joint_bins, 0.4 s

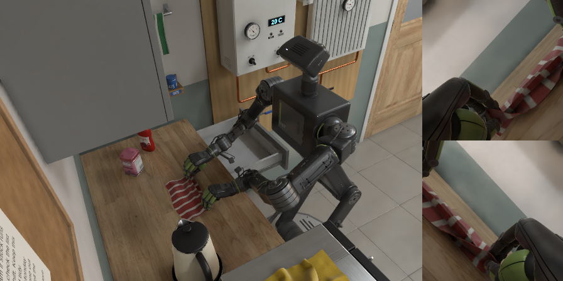R joints 3 34 -26 120 -16 -39 40, 510 -187 930, 66 0 -75, 73 23 64, 0, tips 15 45 122, 18 59 126, 4 56 124, -13 52 122, -27 55 110. L joints 83 16 -125 110 -10 -87 112, 515 9 933, 66 1 -75, -73 24 -64, 0, tips 18 -47 121, 24 -60 126, 4 -55 124, -12 -51 122, -28 -54 109. Torso joints 469. Base. Camera 802 875 2002, -29 -73 -62, -90 43 -9

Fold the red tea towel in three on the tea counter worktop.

126 128 129 128 126 129 129 0 128 128 128 128 128 128 128 128 128 128 128 128 128 128 128 126 127 127 128 126 126 128 0 128 128 128 128 128 128 128 128 128 128 128 128 128 128 128 128 128 128 128
